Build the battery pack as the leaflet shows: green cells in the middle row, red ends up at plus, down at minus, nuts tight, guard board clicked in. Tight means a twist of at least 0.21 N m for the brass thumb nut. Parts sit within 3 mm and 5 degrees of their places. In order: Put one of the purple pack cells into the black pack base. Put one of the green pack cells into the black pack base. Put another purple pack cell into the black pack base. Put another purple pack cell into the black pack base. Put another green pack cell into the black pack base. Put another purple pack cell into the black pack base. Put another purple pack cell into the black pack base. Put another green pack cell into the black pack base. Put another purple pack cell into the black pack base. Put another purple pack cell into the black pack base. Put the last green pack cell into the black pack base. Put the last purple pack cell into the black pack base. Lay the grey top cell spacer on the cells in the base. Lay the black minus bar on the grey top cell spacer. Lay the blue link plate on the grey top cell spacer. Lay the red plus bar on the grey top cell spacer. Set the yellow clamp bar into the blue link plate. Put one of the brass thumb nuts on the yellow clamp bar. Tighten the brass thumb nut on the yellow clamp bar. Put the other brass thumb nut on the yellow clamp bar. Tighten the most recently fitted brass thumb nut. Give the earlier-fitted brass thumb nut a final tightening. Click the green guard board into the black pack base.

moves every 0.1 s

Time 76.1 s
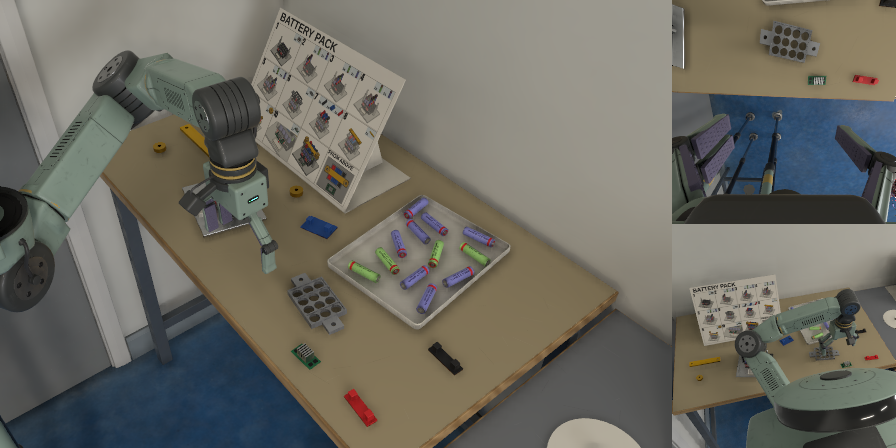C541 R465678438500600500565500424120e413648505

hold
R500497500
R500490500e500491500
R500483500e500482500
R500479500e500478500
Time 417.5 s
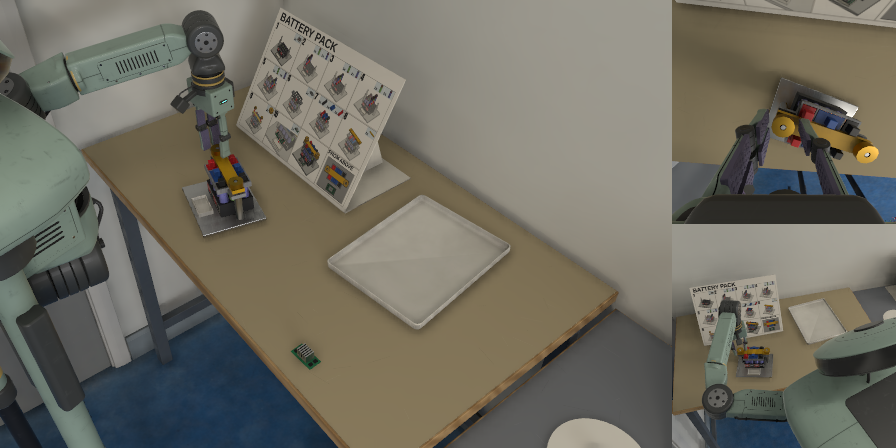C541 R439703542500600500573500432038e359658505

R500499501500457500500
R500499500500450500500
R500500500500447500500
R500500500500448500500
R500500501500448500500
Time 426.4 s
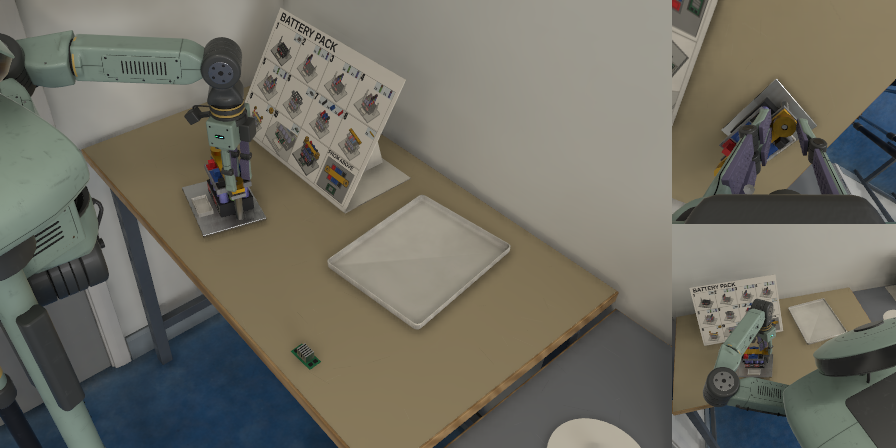C541 R452703514500600500469500405029e363637500

hold
hold
hold
R501500501500502499500
R501500501500513500500
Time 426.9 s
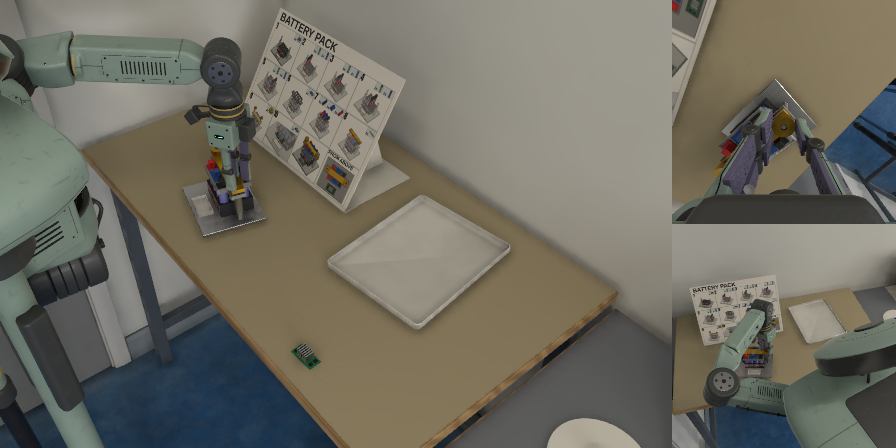C541 R452703514500600500467500406028e362638500

R501500501500527500500
R500500501500543500500
R500500501500553499500
R501501501500559499500e499523508
R501501501500559500500
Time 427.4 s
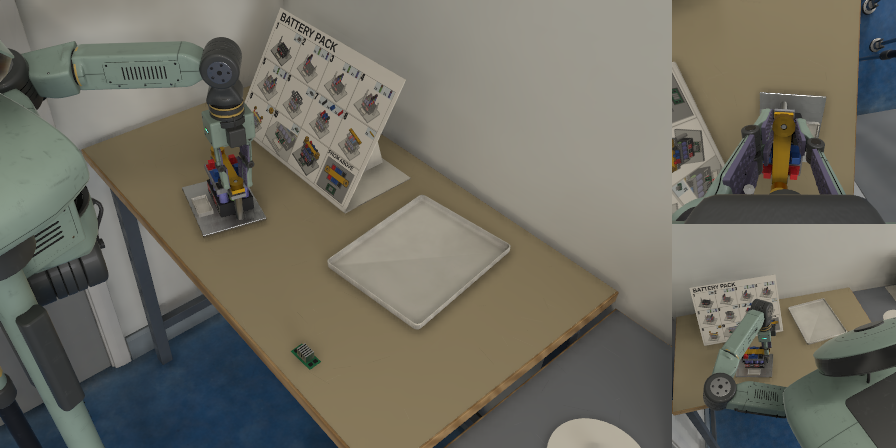C541 R452703514500600500406500465028e362646503

R501500501500560500500
R501500501500559499500e501521506
R500500501500561499500
R500500501500560499500
R500500501500559500500e500503501
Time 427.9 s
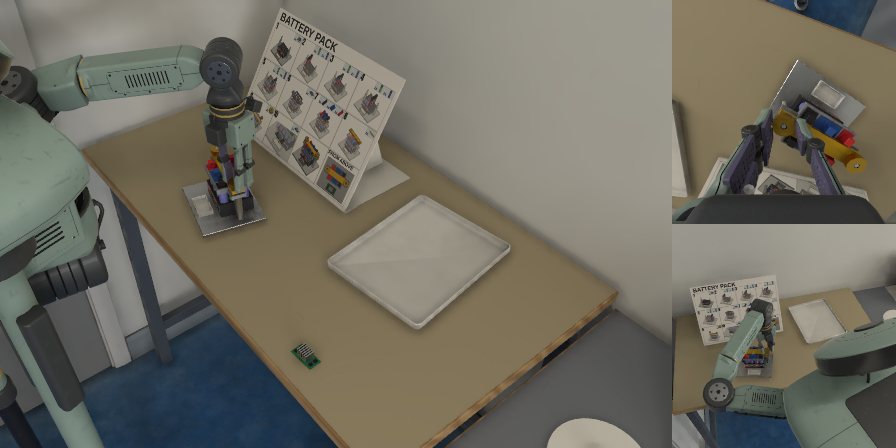C541 R452703514500600499432500574029e363655506

R500500501500559500500
R500500501500559500500e500503501
R501500501500559499500e500496499
R501500501500559499500
R500500501501559500500e500504501
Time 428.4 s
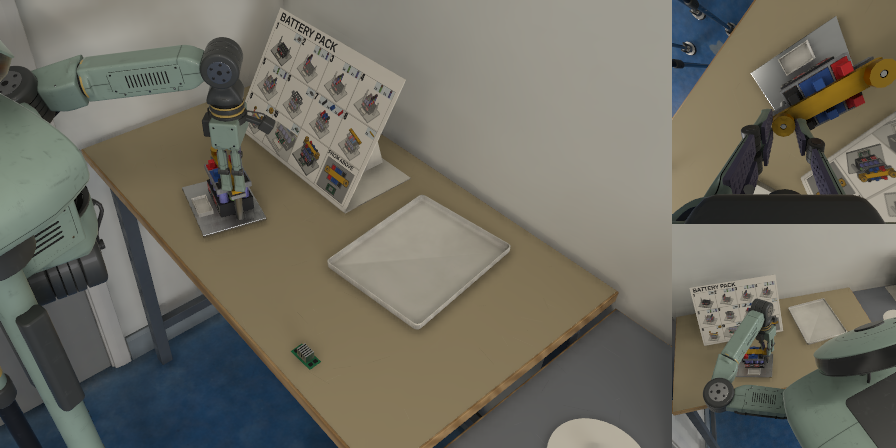C541 R452703514500600500523500597029e363656507

R501500501500560500500e499495499
R501500501500560500500
R501500501500560500500e499500500
R501501500501560500500e499496499
R501501500501559499500
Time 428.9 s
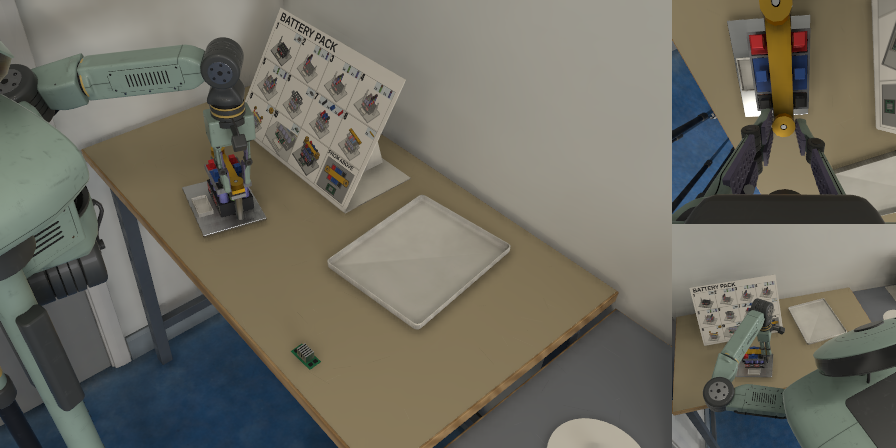C541 R452703514500600500597500526028e363655506

R501501500500559499500e500501500
R501501500500560500500e499497499
R501500500500560500500
R501501500500559500500
R501501500500557500500
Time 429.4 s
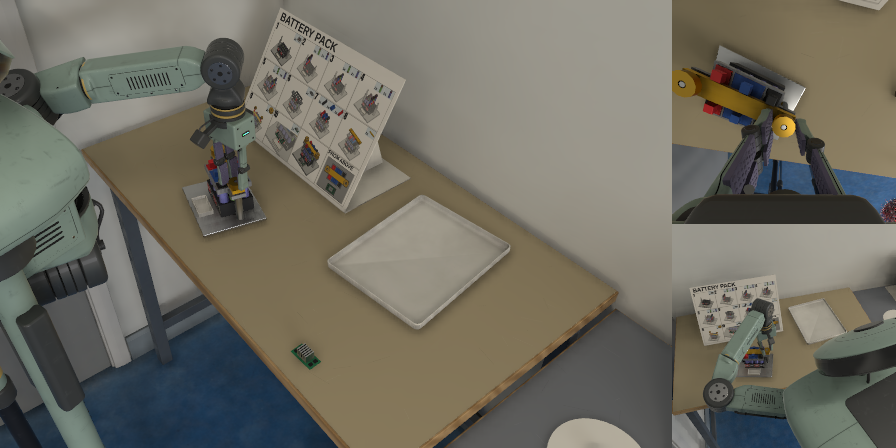C541 R452703514499600500568500427028e364657507

R501501499500549499500
R501501500500537499514
R501501500500522500509
hold
hold
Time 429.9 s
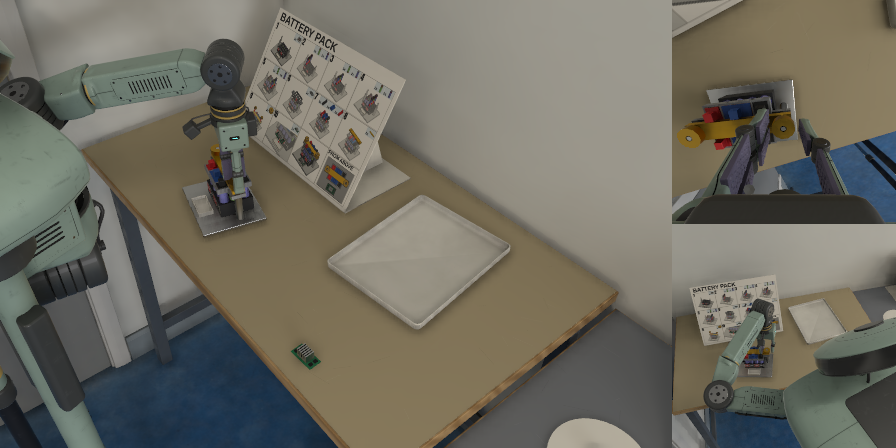C541 R452703514500600500529500404038e364662508

R500499500500497500500
R500500500500485500500
R501500500500470500500e497486497
R500500500500456500500e495468492
R499499500500446500500
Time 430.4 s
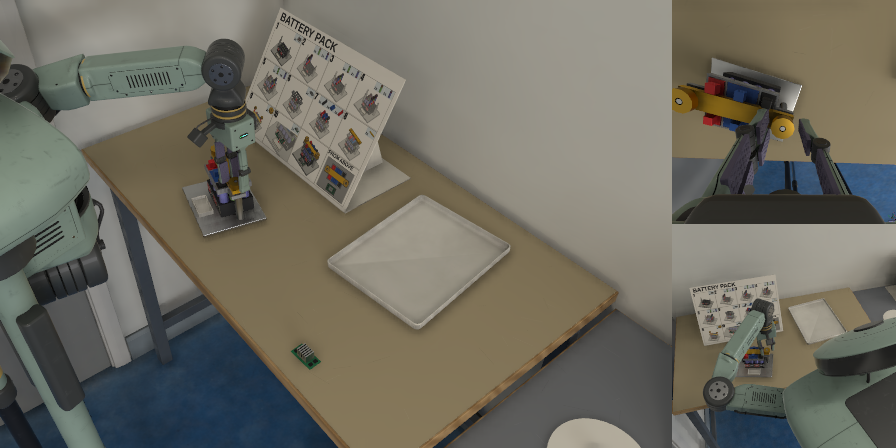C541 R452703514499600500571501430038e363655507

R500499500500442499500
R500499501500440499500
R500499501500440500500e499487496
R499498501500440500500
R500499501500440500500
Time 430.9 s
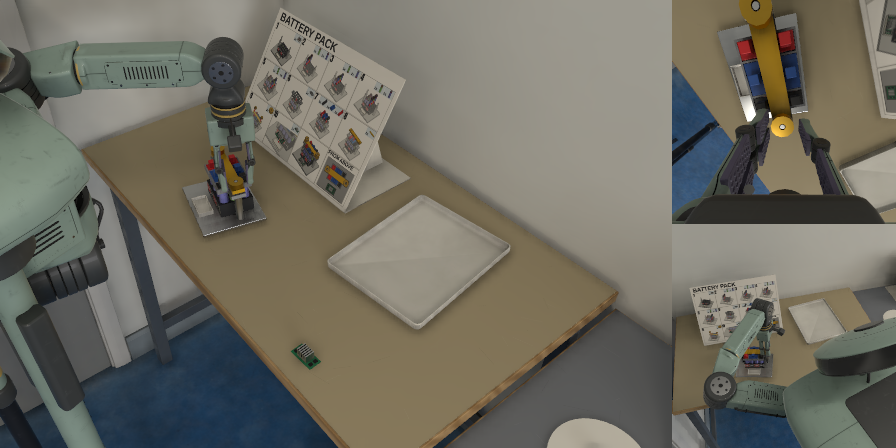C541 R452702514500600500594500533038e363645504

R499500501500442500500
R500500500500450500500e500492497
R500500500500461499500e500504501
R500500500500479499500
R500500500500492500500
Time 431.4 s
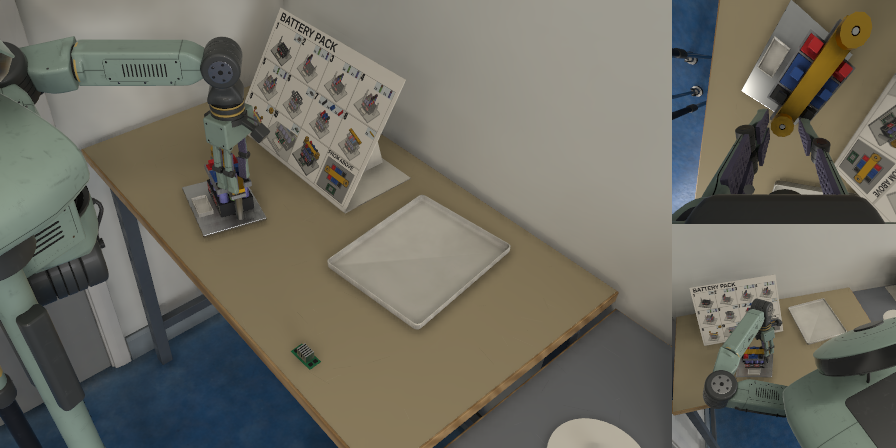C541 R452702514500600500552500586038e362642502

hold
hold
R500500500500501500462
hold
hold
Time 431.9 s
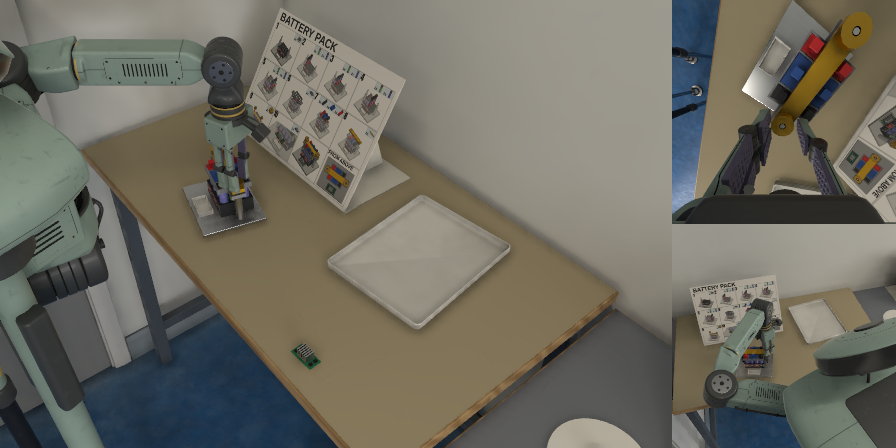C541 R452702514500600500552500585030e363642502

hold
hold
hold
R501500501500502500500
R501500501500512500500
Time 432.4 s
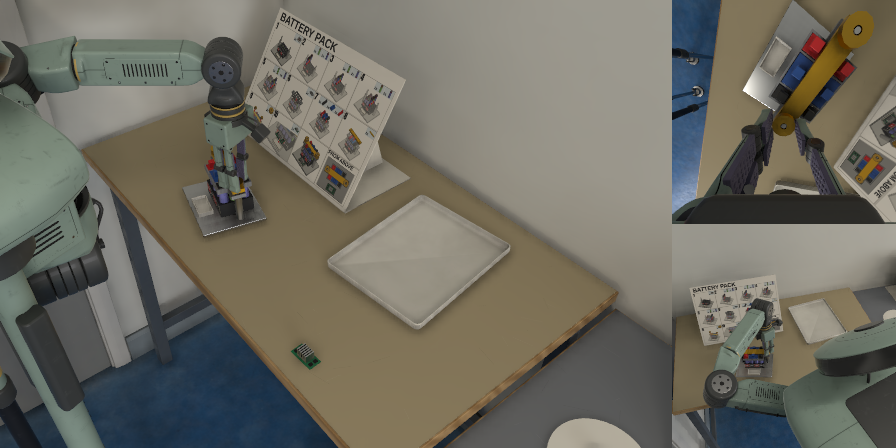C541 R452702514499600500555501584028e363642502

R500501502500525499500
R500500502500539499500
R500500502501551500500
R501500501501555500500
R501500501501556500500
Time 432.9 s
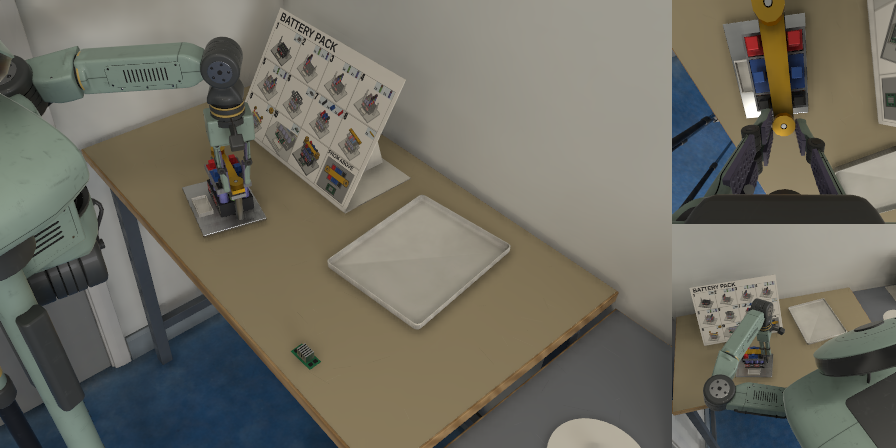C541 R452702514500600500598500519028e362649505

R501500501501557500500
R501501501500554499500
R501500501500546499500
R501500501500535499500
R501500501501519500500
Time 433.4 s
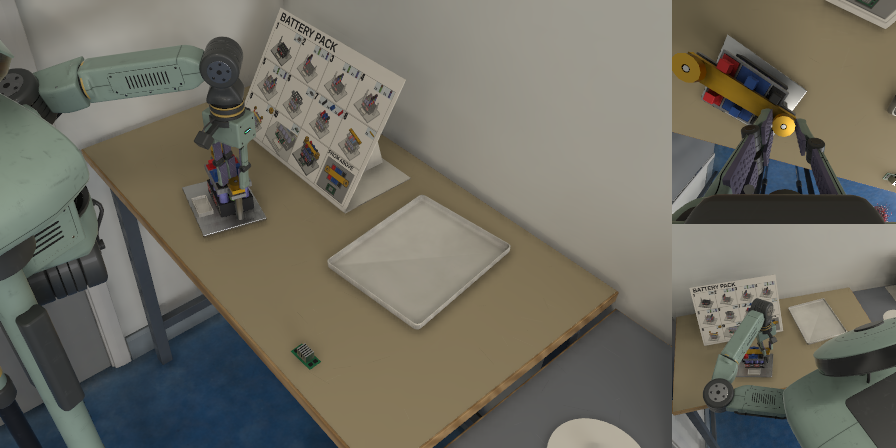C541 R452702514500600500582500443028e363657507

R501500501501507500500
hold
hold
R501500501500508500500e498492498
R501500501500515500500e498488497
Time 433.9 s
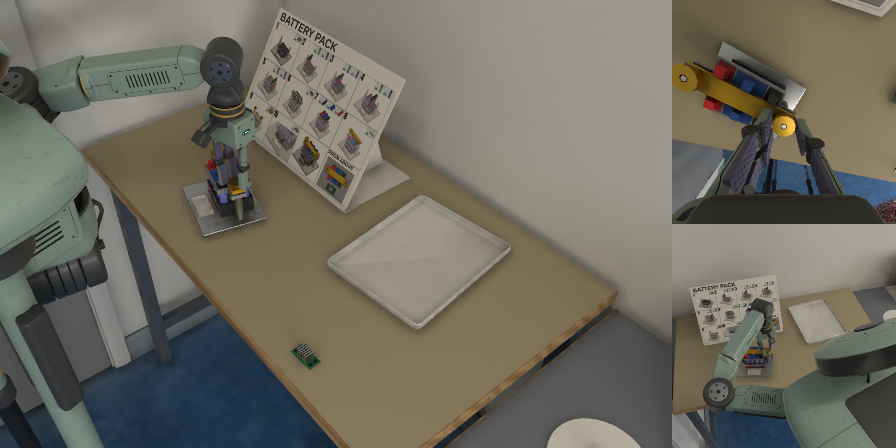C541 R452702514499600500577500436028e363656507

R501500501500518499500
R501500500500517499500
R501500501501512500500
R501500500501505500500
hold
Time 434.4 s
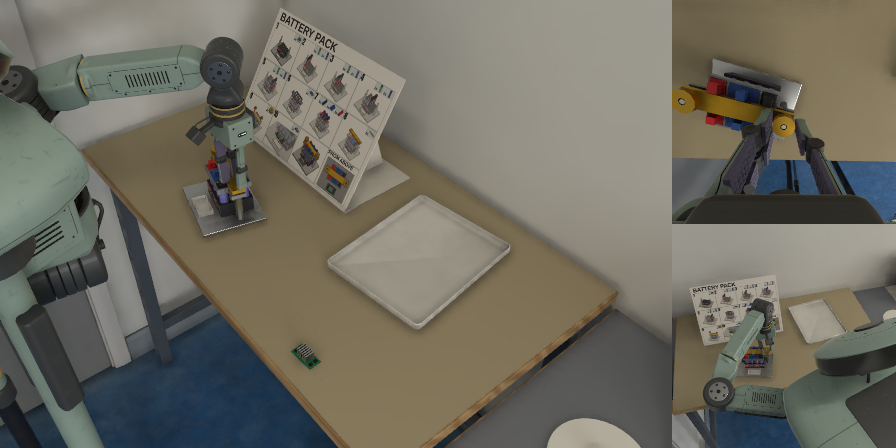C541 R452702514500600500563500422028e363655507

hold
R500500500500500500514
R500500500500500500510
hold
hold
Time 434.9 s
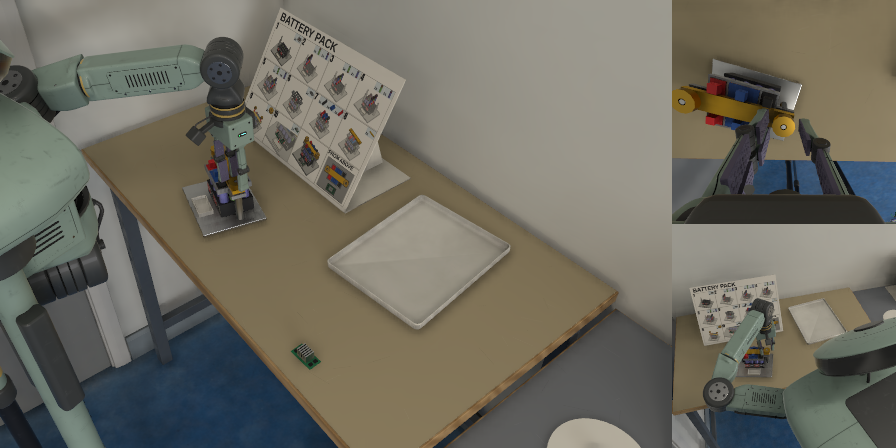C541 R452702514500600500563500422038e363655507

hold
hold
R500497500e500495499
R500492500
R500487500
R500486499
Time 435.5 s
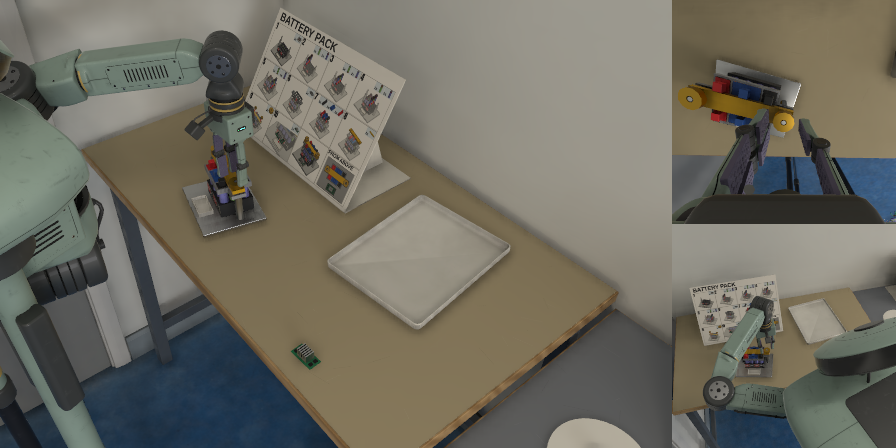C541 R452698514500600500563500422038e363653506

R504489491500500500503
R509495479500500500503
R515498466500500500503
R520498452500500500495
R523499444500499500500
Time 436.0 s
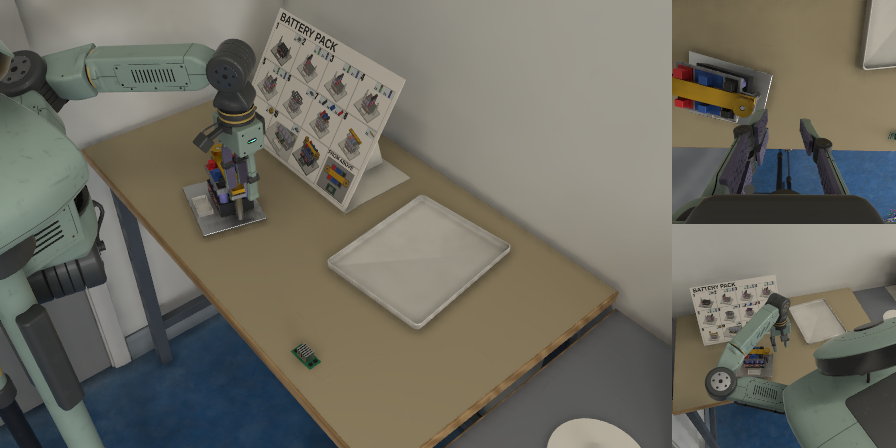C541 R459696497500600501563501423039e369649508

R524501441
R525501439499499500500e540483505
R526501437e547480502
R526502437e553486502
R525503438499499499500e561499503
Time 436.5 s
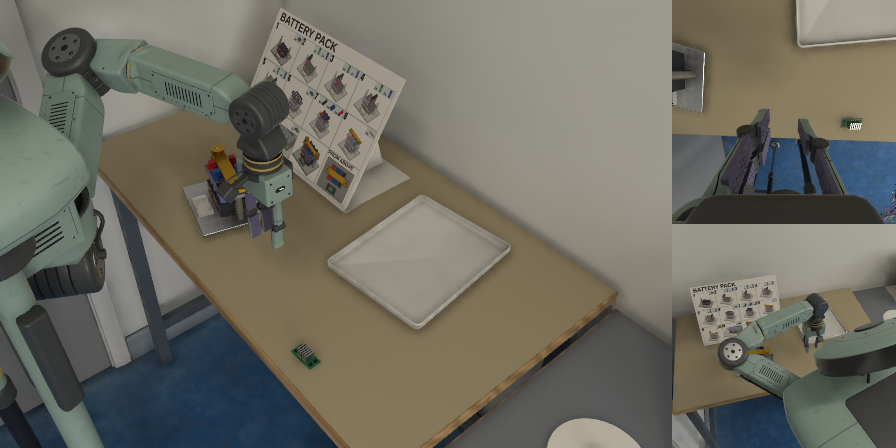C541 R473697464499600501564501423036e393640510

R525509438e564502500
R526519438e572511496
R526528439499499500500e574514490
R525533441e571511483
R521534450499499499500
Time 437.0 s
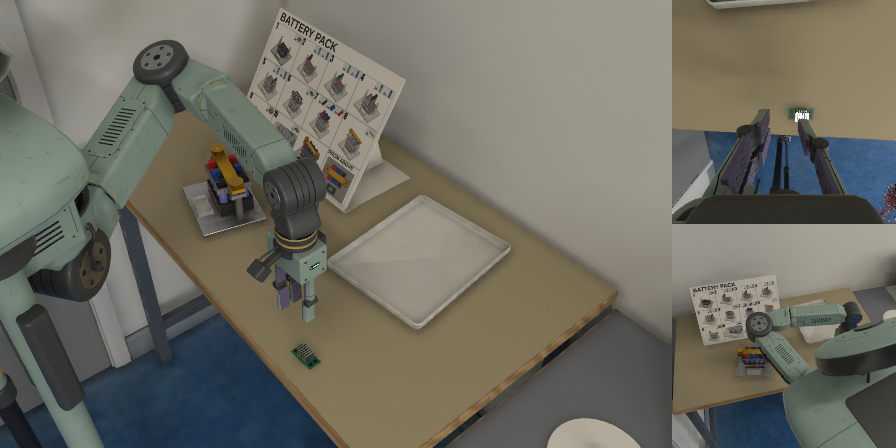C541 R486709433499600501566501425036e430643506

R515533464
R509526480
R504516492
R501507498
hold
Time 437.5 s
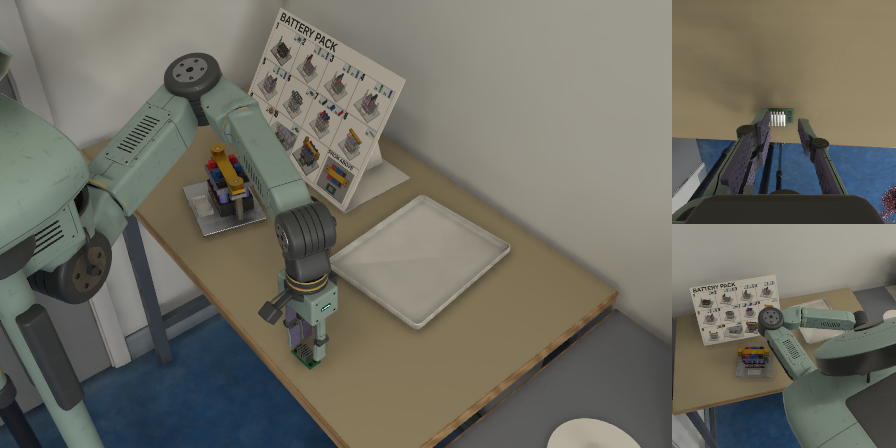C541 R490719425500600500566500425036e443647502

hold
hold
R499501502
R497502504500501500500
R496504505
R496506504500501500500
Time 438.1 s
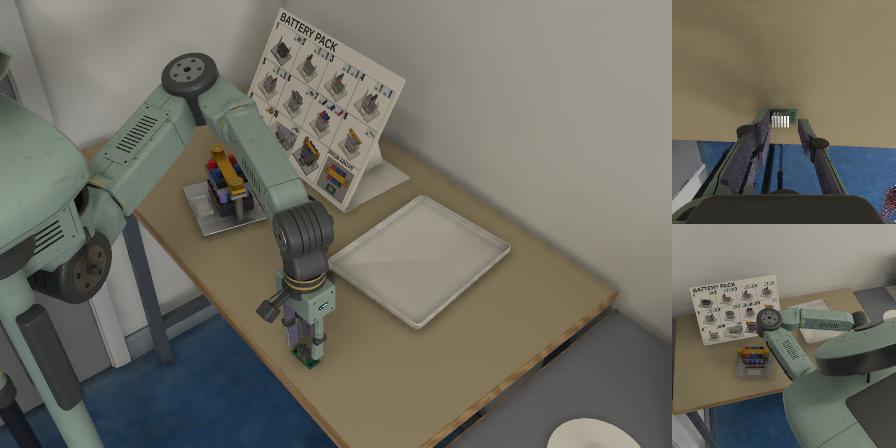C541 R489720426500600500565500424036e441647503

R497507502
R499506501
R500506500
R500507500
R500505500
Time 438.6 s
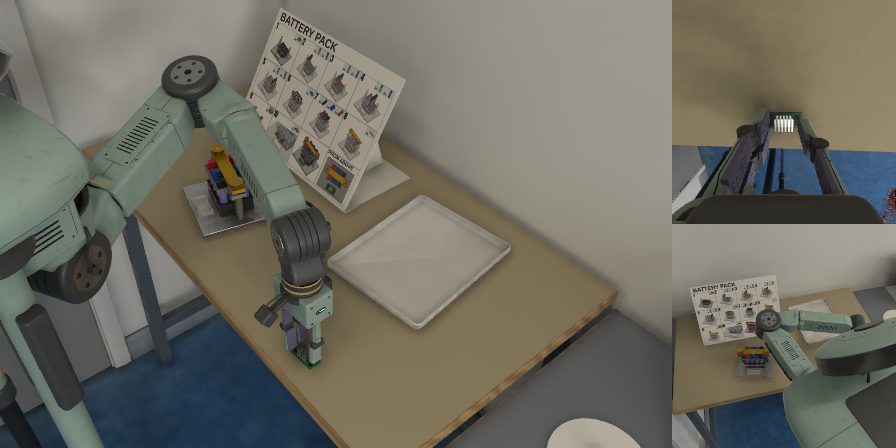C541 R488723427500600500565500424036e441649503

R500503500
hold
R500501500500500500464
hold
hold
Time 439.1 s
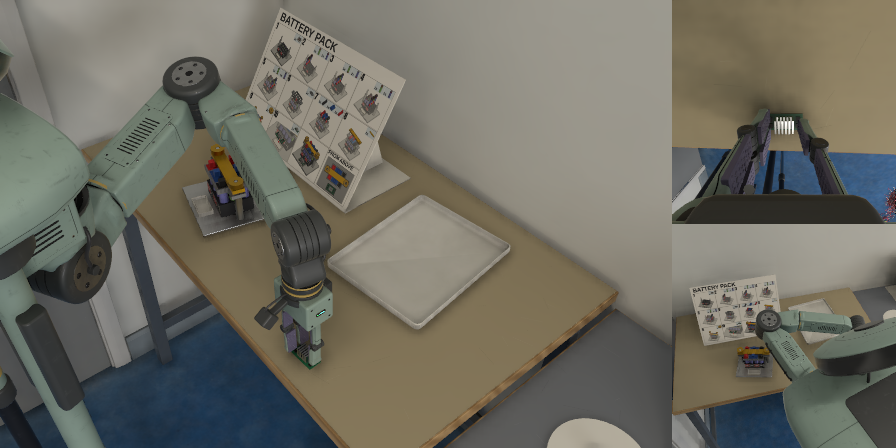C541 R488724427500600500565500424033e441650503

hold
hold
hold
hold
hold
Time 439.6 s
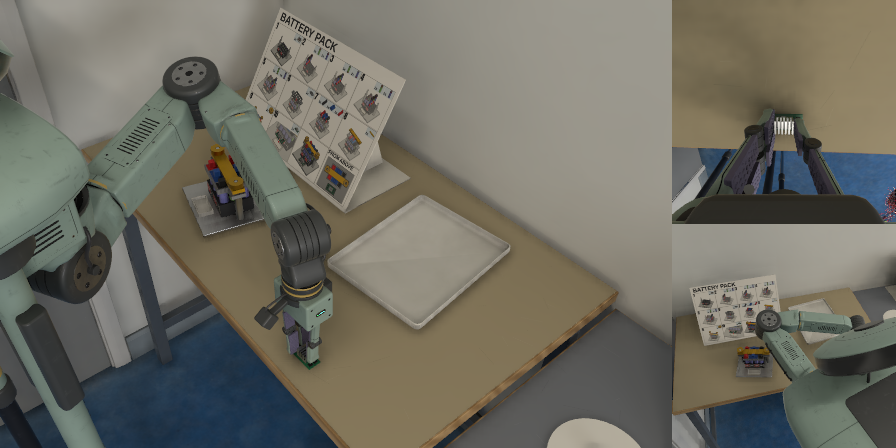C541 R488724427500600500565500424023e441650503

R500497500
R499491500
R499484501
R500479500
R501479500
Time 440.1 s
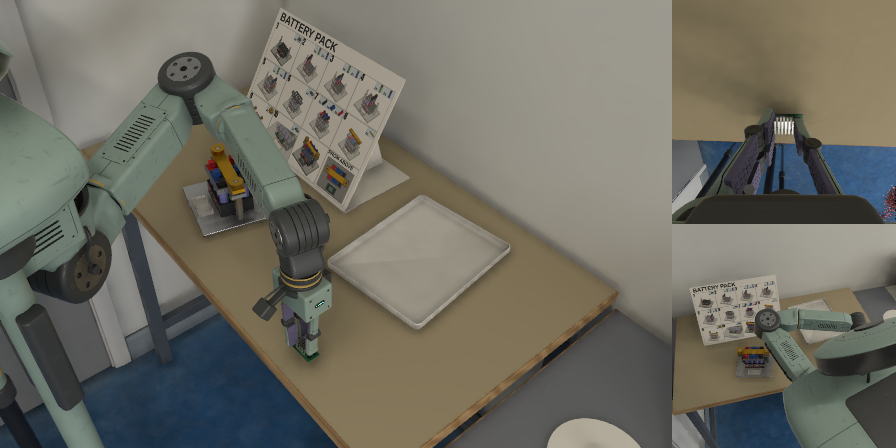C541 R488718427500600500565500424023e440647503

R501483500
R500490500
hold
R500499500
hold
hold
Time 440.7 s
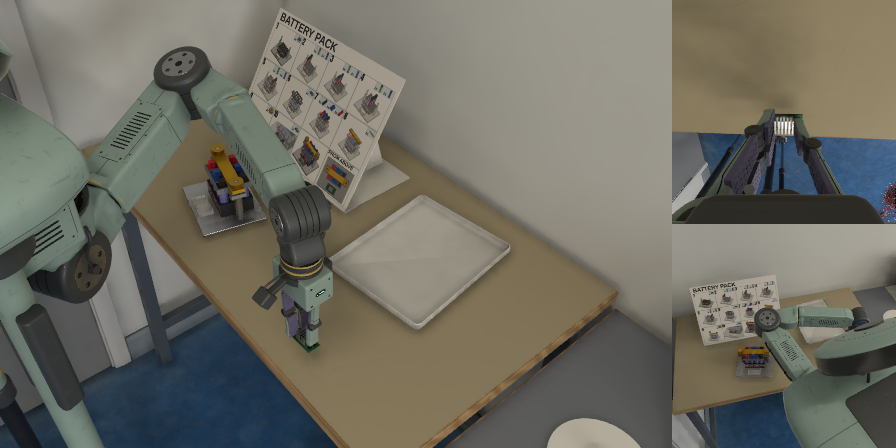C541 R488713427500600500565500424023e439645503

R499495501
R497489504500501500500
R492481513
R486476525500502499500
R478482539500503498500
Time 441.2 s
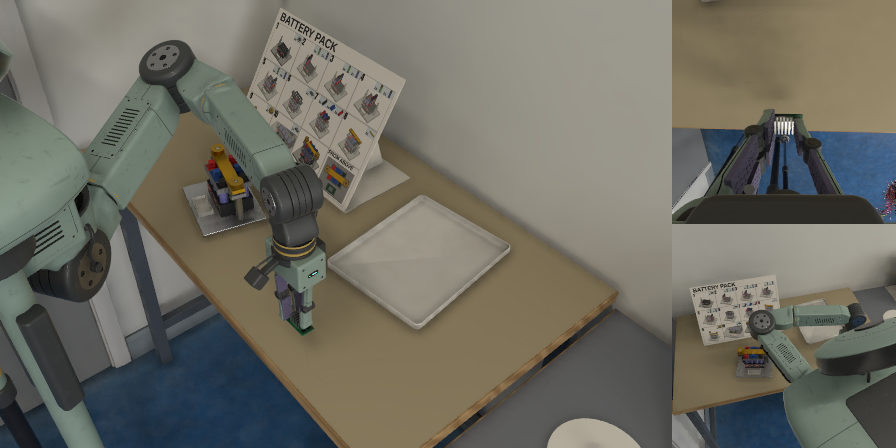C541 R485706433501600500564499423023e430643506

R472492548500504498500
R469498553500505499500
R468500554500505499500
R467500556500505498500
R468500555501504498500
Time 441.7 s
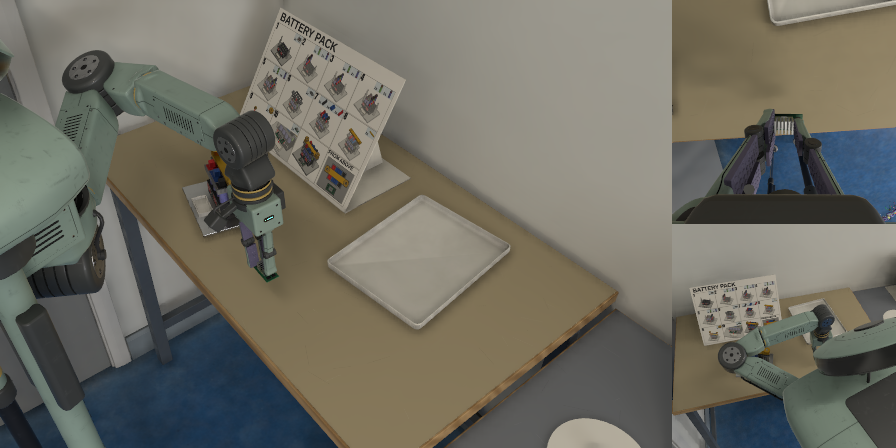C541 R468703460506600499557495418023e393654514

R467501556501504498500
R467502555501505498500
R466503555501505498500
R466503556501504498500e441508475
R466501557501504498500e448501473
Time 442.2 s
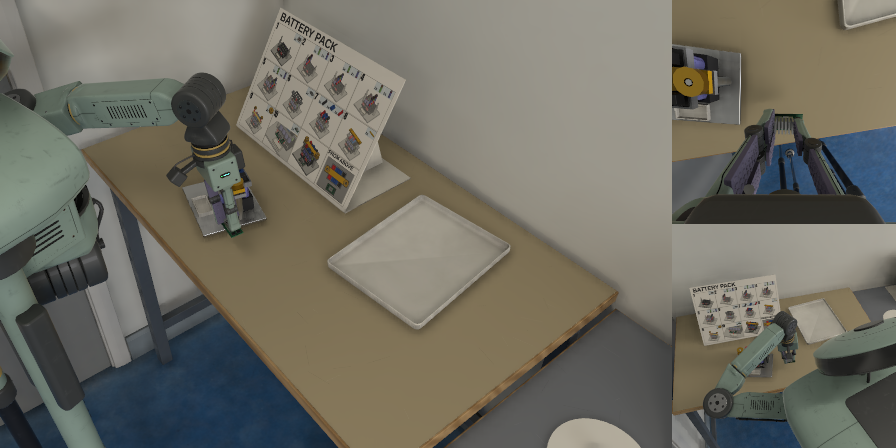C541 R450704489511599498549493413023e358666505

R467500557501505498500e460507476
R468500556501505498500
R471501552501504498500
R476502544501503499500
R482506533501502499500
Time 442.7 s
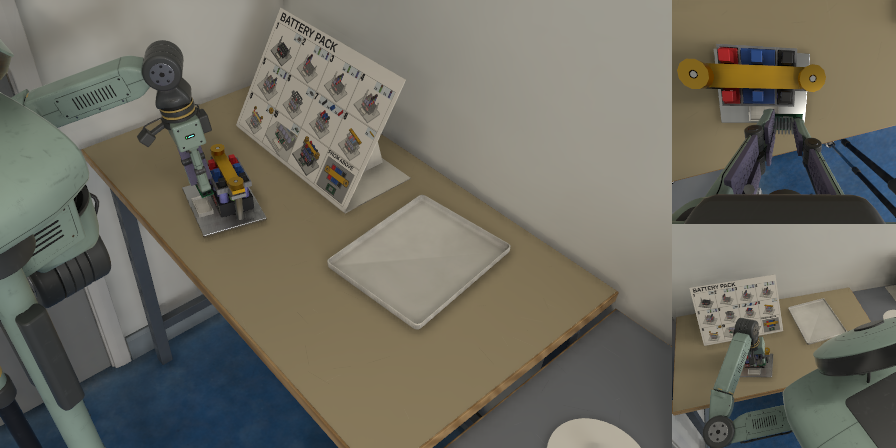C541 R433704517514599498542492410023e342672495

R490515520
R496523509501501500500
R500526502
R501526499
R501518499
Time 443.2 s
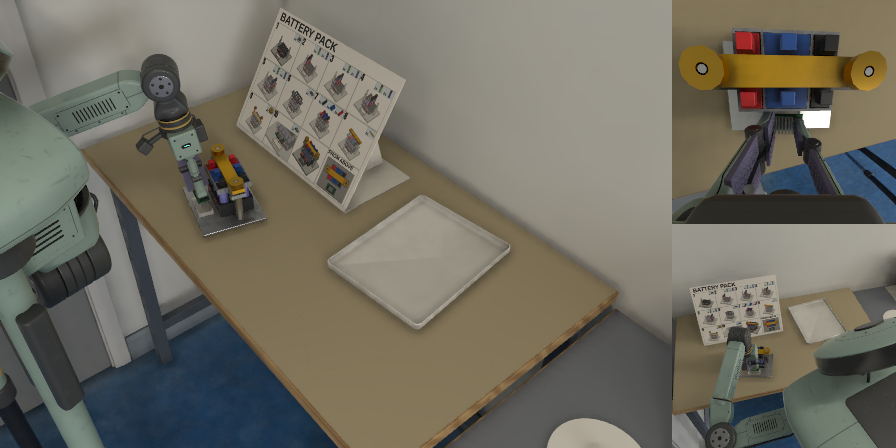C541 R431715522515599498540493409023e340679493

R500510499
hold
R500501500
hold
hold
R500502500
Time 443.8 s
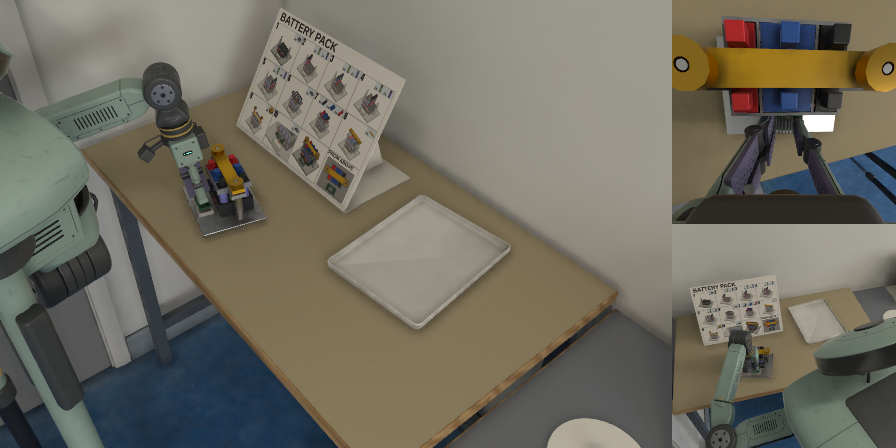C541 R431718522515599499541493409023e340681493

R500503500
R500504500
R500503500
R499502501
R497501501
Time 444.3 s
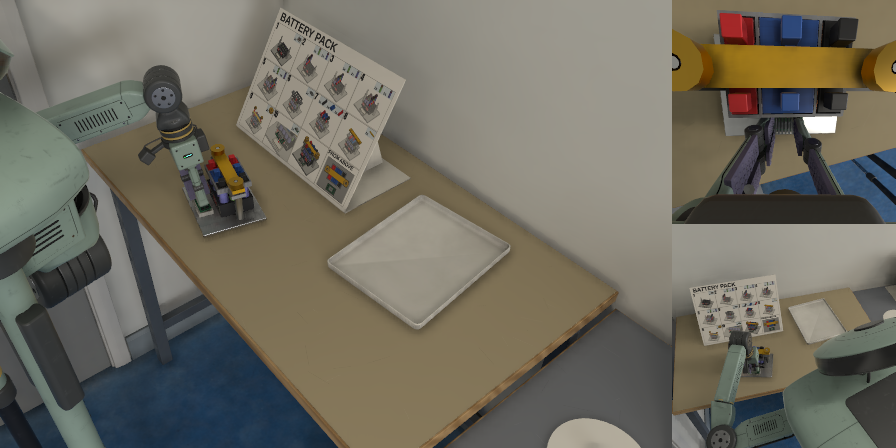C541 R431720522515599499541493409023e339681492

R497500501
R498499501501501502500
R499500500501501505500
R500501500501500508500
R501502500501500510500e514481513
